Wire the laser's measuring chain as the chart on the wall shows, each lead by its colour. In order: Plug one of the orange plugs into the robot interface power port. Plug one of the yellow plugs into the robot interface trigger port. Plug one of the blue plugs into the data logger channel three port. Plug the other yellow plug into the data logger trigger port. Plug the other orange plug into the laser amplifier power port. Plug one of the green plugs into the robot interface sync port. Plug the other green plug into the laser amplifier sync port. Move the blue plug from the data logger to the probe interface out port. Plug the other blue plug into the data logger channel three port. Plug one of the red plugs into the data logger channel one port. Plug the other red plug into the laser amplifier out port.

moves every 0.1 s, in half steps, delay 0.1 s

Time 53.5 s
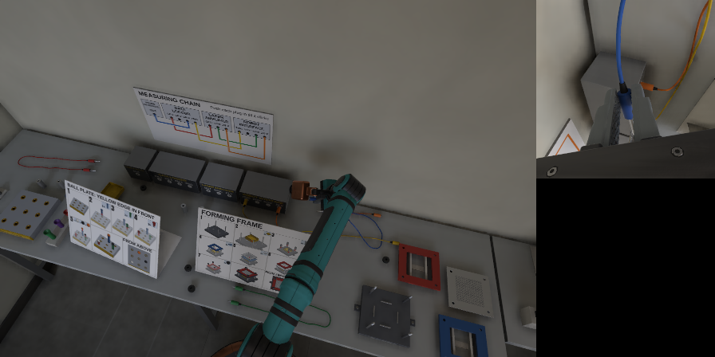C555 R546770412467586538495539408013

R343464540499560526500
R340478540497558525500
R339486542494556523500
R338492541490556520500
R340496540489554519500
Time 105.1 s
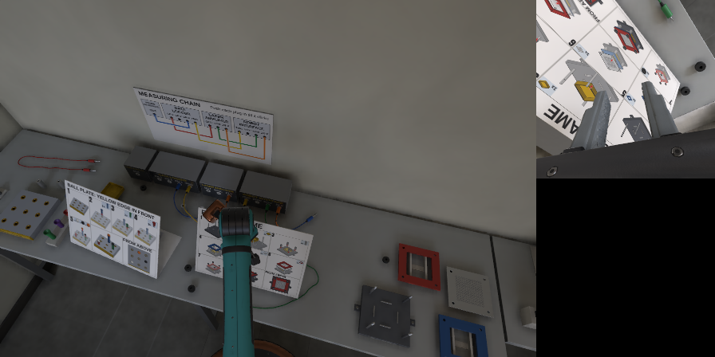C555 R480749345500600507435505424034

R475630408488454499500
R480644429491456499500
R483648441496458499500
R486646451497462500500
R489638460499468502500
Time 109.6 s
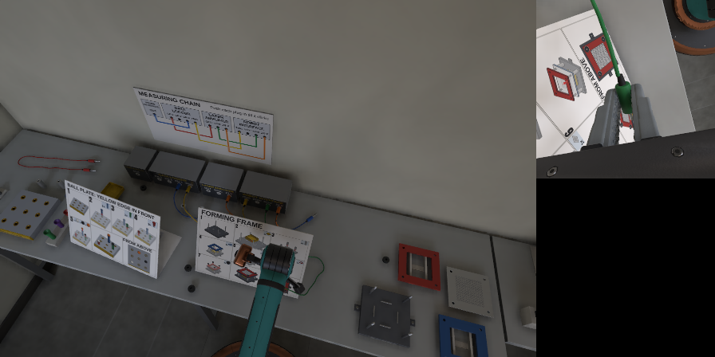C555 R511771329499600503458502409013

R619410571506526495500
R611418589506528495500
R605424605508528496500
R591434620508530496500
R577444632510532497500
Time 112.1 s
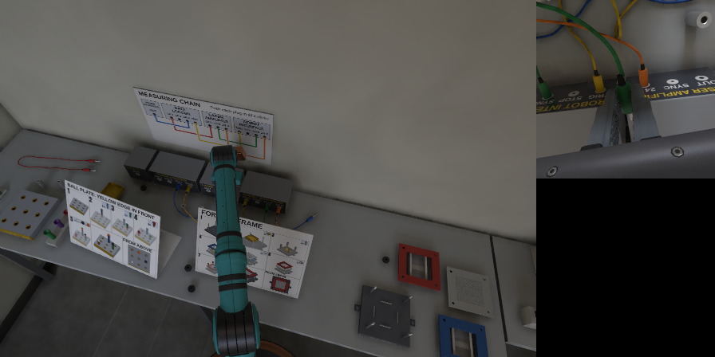C555 R461781424501600501402500517013

R427600526499510502500
R454590516502506501500
R480576508502504501500
R493560503
R500538500
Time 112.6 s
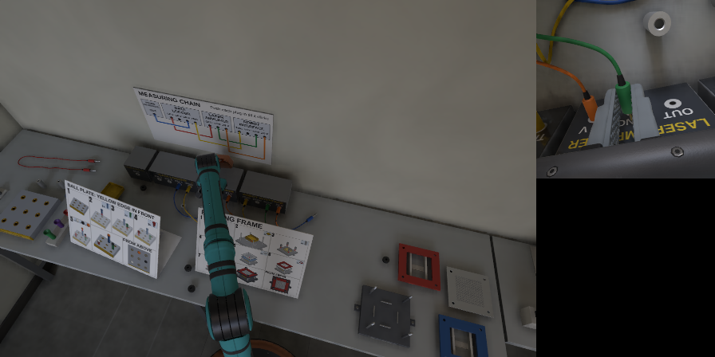C555 R445802430500600500403500525013

hold
R501504498
hold
hold
hold
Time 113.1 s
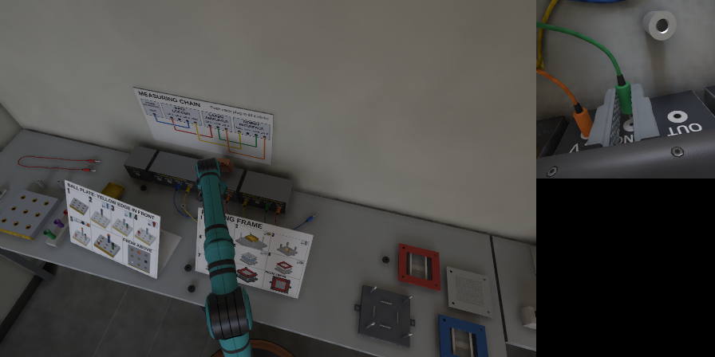C555 R445807430500600500403500525013

hold
hold
hold
hold
hold
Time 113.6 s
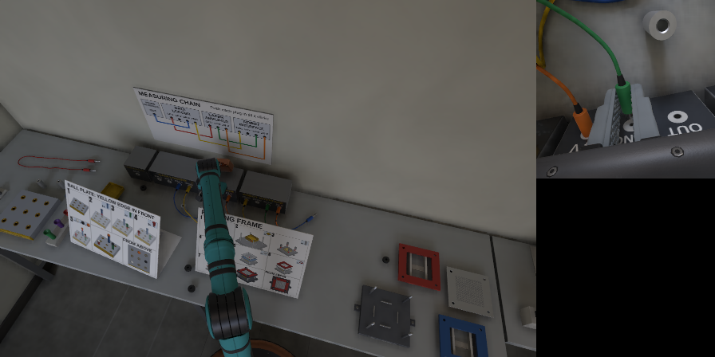C555 R445807430500600500403500525013

hold
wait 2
R502498504
R504498508
R505498511
R505498511
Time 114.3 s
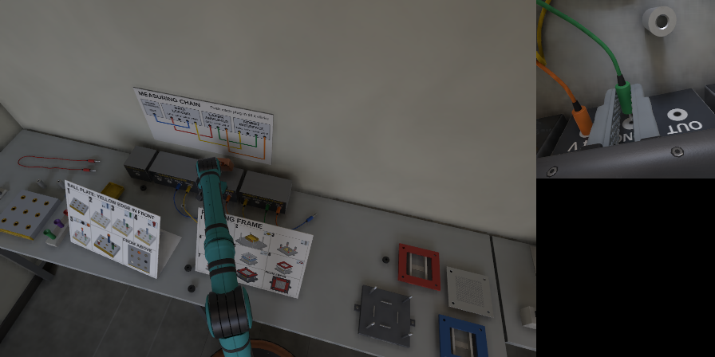C555 R445807431500600500403500525013

R505496511
R505496511
R503496512
R503496512
R503496512
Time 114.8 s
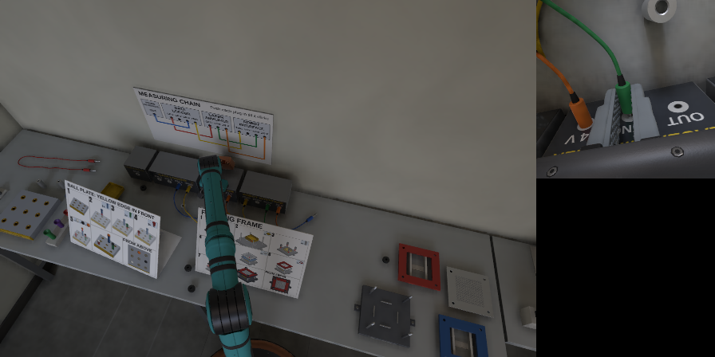C555 R446807433500600500403500525013

R503496512
R504498515
R504498518
hold
hold
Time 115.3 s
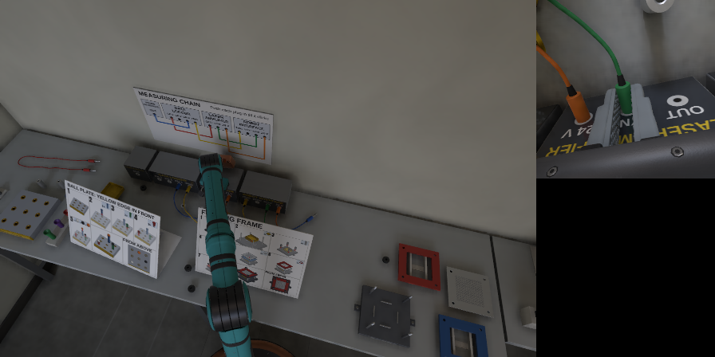C555 R447807435500600499403500525013

R500498503
R498498499504500501521
hold
hold
R502494494
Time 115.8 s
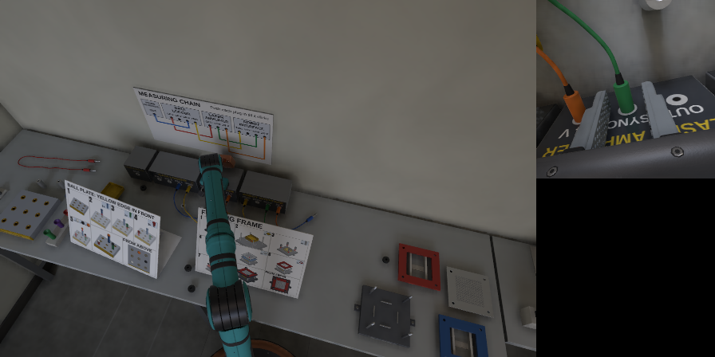C555 R446808436500600500403500525034

R501490496
R501464496
R503432492500506500497
R506392475500526500500
R512368457500548500496
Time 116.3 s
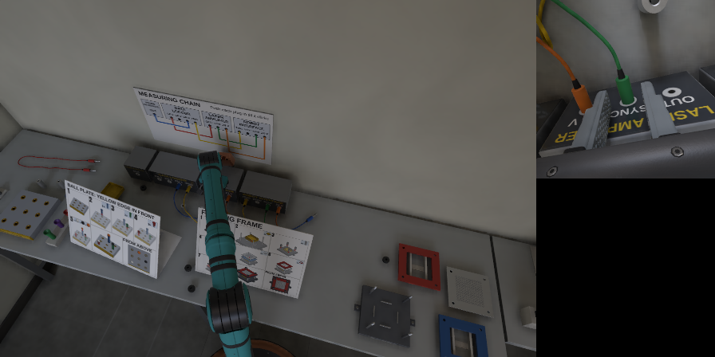C555 R446801435500600500404500527031

R514360439500566500500
R516372433500574500500
R515400442500564500500
R512428457498548499500
R506458475498528499500
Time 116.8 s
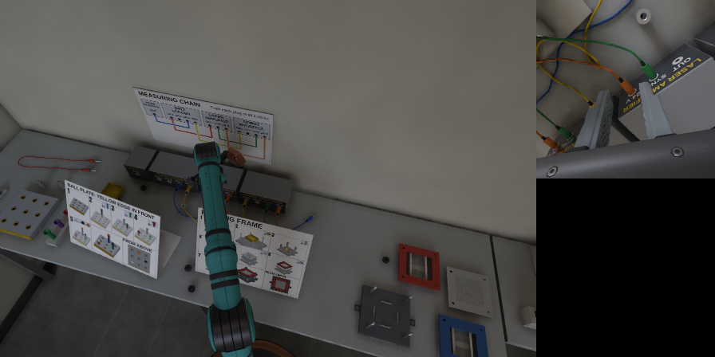C555 R449776423500600501424499565029

hold
hold
hold
hold
B501503500
B503511500
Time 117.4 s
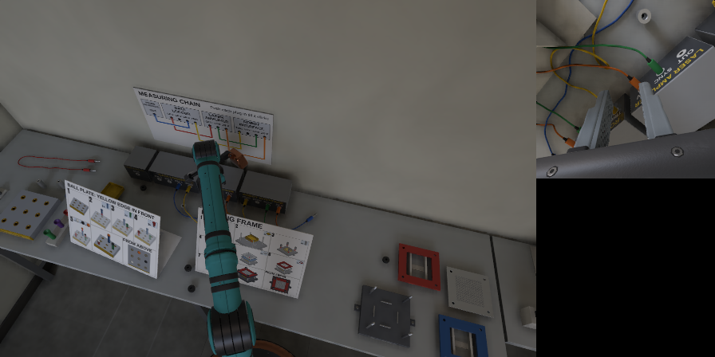C555 R450771421500600500433500574029

B507523500
B511535500
R496500499500500500500 B514545500
B517553500
B518559500
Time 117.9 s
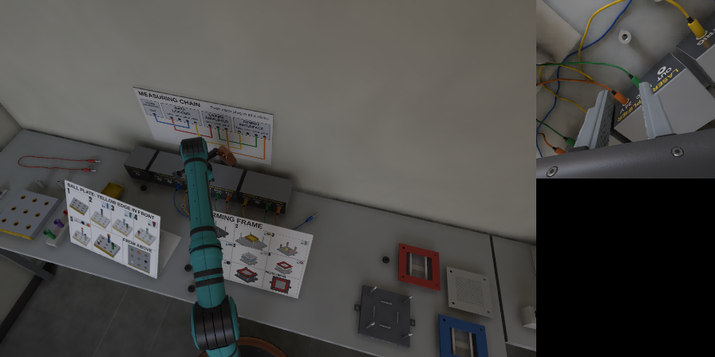C555 R436771424500600500433500574029

B519562500
R500496497 B519562500
B519560500
B517555500
B515548500
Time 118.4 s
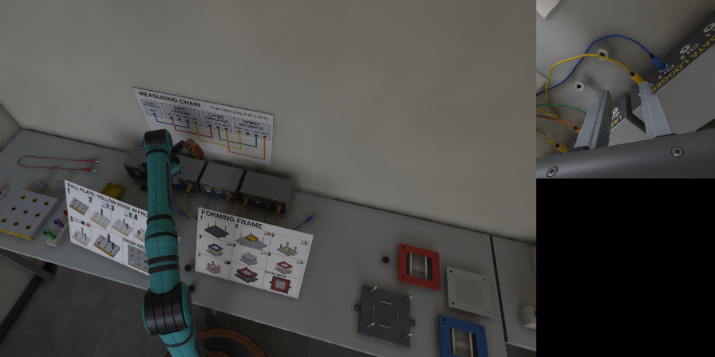C555 R403771433500600500433500574029

B512539500
B509528500
B505516500
hold
hold
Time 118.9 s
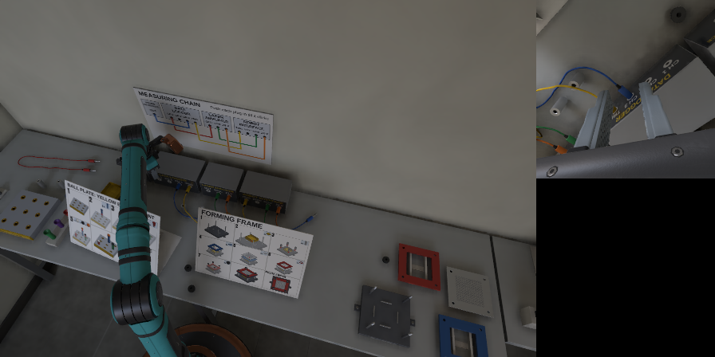C555 R384771439500600500433500574029

hold
hold
R517520507500484500500
R536544516500464500500
R561576529500442500500
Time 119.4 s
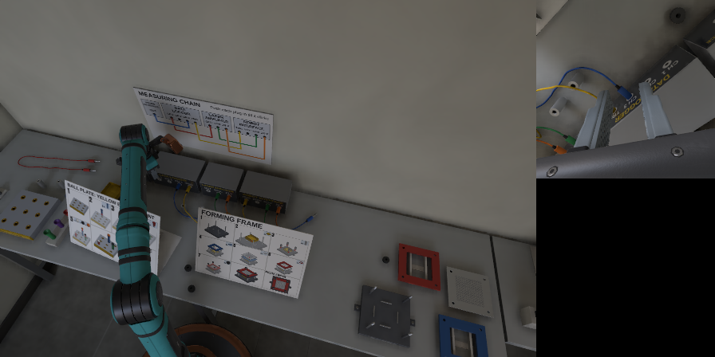C555 R385772439500600500431500572029

R572596537500428500500
R569608535500430500500
R557610526500442500500
R538596515502462501500
R523580506502480501500
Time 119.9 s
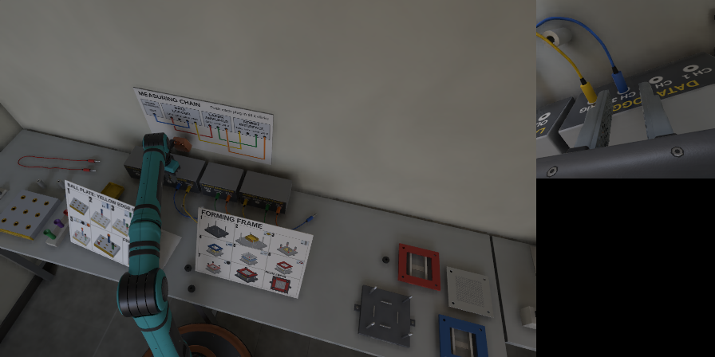C555 R397790445500600499407500537029

R509566501
R503554500501498498500
R500536500
R500516497501500498471
hold
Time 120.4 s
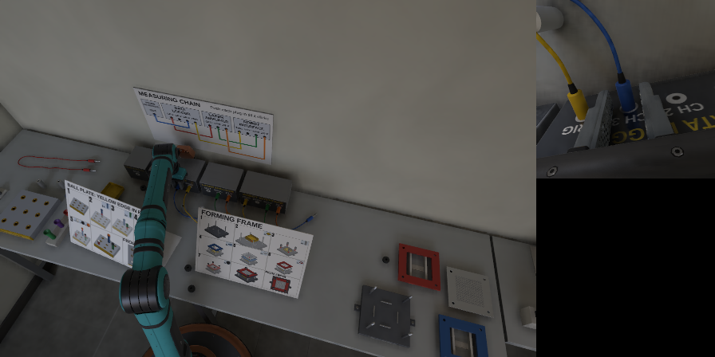C555 R401807447500600500403500525029

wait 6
R499496494
hold
R499496492
hold
R498496489
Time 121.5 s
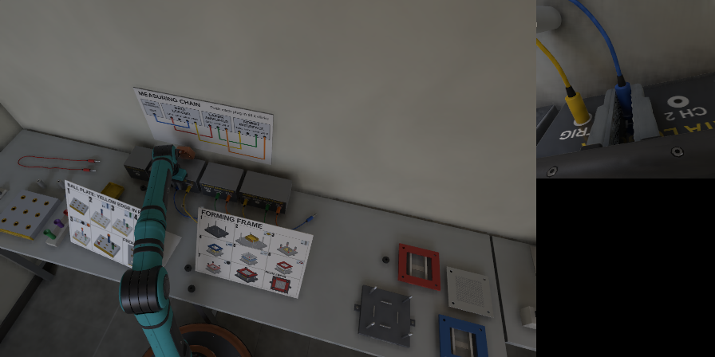C555 R401808447501600501403500525013

hold
R498496489
R498496489
R497496488
R496496485
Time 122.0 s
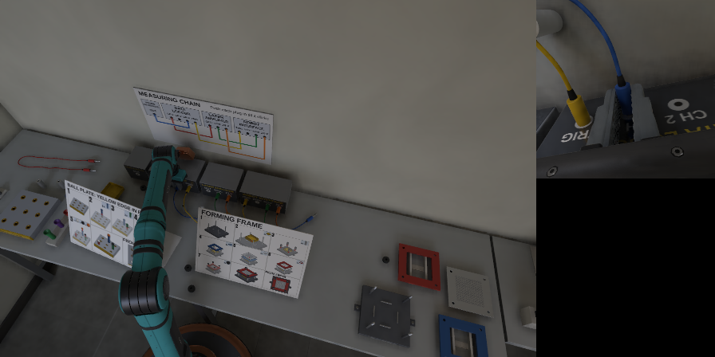C555 R400808446501600501403500525013

R496496482
R495496479499500502500
R495496479
R494496481
R494496484
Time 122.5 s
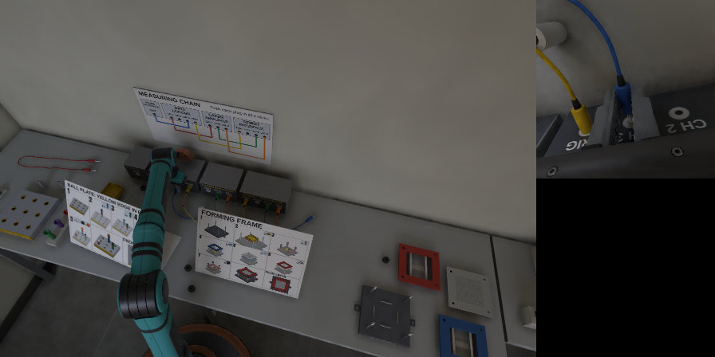C555 R400808443500600500403500525013

R496496485
R496498485
R497498483
R497498483
R498496486
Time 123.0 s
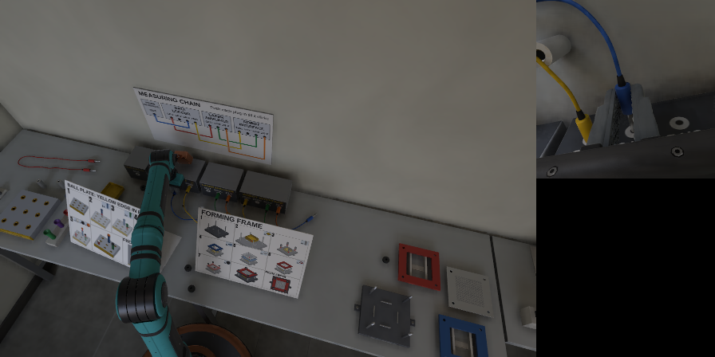C555 R399808440500600500403500525013

R498496489
hold
hold
hold
R492476480
